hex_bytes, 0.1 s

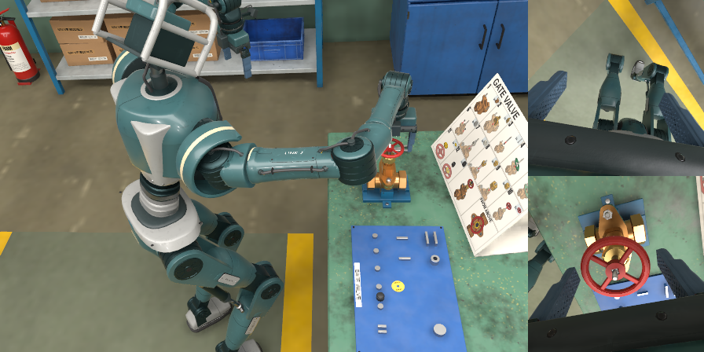R 249 1026 1056, 0 100 0, 99 0 -10, 92. L -165 909 1329, 0 100 0, 53 0 -85, 110. Base. Camera 1196, -7 72 69, 100 9 0

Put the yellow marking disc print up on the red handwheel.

8008007817FF8007C72A1800800800800800800000800800800
